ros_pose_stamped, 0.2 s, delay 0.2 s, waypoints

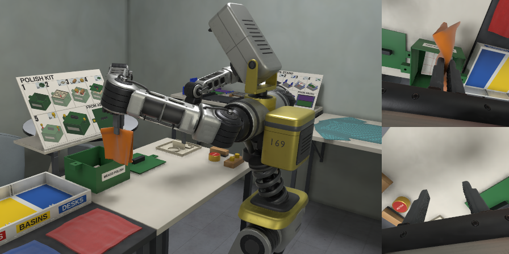R 370 -102 148, 0 0 -100, 42 91 0, 60. L 481 202 233, 3 0 -100, 0 100 0, 7. Base. Camera -426 1092 610, 54 -80 -27, -82 -57 4
right_pose: {position: {x: 0.3702, y: -0.1023, z: 0.1482}, orientation: {x: 0.217, y: 0.976, z: 0.002, w: 0.000}}
right_gripper: {position: 0.0596}
left_pose: {position: {x: 0.4808, y: 0.2024, z: 0.2326}, orientation: {x: -0.002, y: 1.000, z: 0.000, w: 0.017}}
left_gripper: {position: 0.0071}
base: {forward: 0.0000, left: 0.0000, turn_left: 0.000}

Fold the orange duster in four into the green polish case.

right_pose: {position: {x: 0.3700, y: -0.1016, z: 0.1485}, orientation: {x: 0.219, y: 0.976, z: 0.001, w: 0.000}}
left_pose: {position: {x: 0.4878, y: 0.2030, z: 0.2346}, orientation: {x: -0.002, y: 1.000, z: 0.001, w: 0.017}}
left_gripper: {position: 0.0068}
base: {forward: -0.0004, left: 0.0000, turn_left: 0.000}
